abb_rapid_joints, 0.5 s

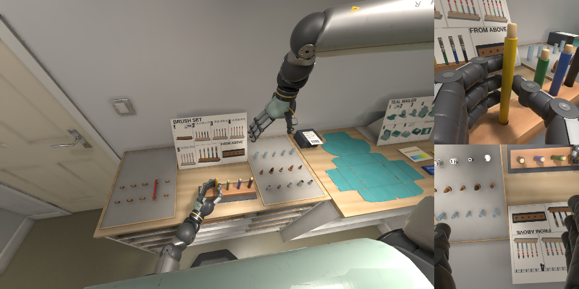R joints -39 140 45 112 -69 32 62, 494 -268 377, 0 0 -100, 0 100 0, 126, tips 0 -75 145, 23 74 147, 0 74 147, -23 74 147. L joints -26 -6 -10 100 -31 8 73, 446 -53 104, 79 -62 0, -62 -79 0, 4, tips 0 12 145, 23 -10 146, 0 -10 146, -23 -10 146. Torso joints 885. Base. Head -8 48. Camera 131 -13 750, 66 -9 -75, -14 -99 0
T_ROB_R: MoveAbsJ [-38.5,140.0,44.9,111.5,-69.3,31.7,62.0], vmax, fine, tool0;
T_ROB_R: g_MoveTo 126.1;
T_ROB_R: Set_thumb [0.0,-75.3,145.1];
T_ROB_R: Set_index [23.0,73.6,146.7];
T_ROB_R: Set_middle [0.0,73.6,146.7];
T_ROB_R: Set_ring [-23.0,73.6,146.7];
T_ROB_L: MoveAbsJ [-26.5,-6.4,-10.5,99.6,-31.3,8.4,73.1], vmax, fine, tool0;
T_ROB_L: g_MoveTo 4.3;
T_ROB_L: Set_thumb [0.0,12.3,144.6];
T_ROB_L: Set_index [23.0,-10.2,146.1];
T_ROB_L: Set_middle [0.0,-9.7,146.0];
T_ROB_L: Set_ring [-23.0,-10.3,145.8];
Set_torso [885.1];
Set_base [0.0,0.0,0.0];
Set_head [-8.0,48.1];

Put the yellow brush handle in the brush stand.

T_ROB_L: MoveAbsJ [-25.6,-6.0,-10.3,96.9,-31.4,10.3,72.5], vmax, fine, tool0;
T_ROB_L: g_MoveTo 0.0;
T_ROB_L: Set_thumb [0.0,1.5,140.3];
T_ROB_L: Set_index [23.0,-4.8,144.1];
T_ROB_L: Set_middle [0.0,-2.2,142.8];
T_ROB_L: Set_ring [-23.0,-5.5,144.0];
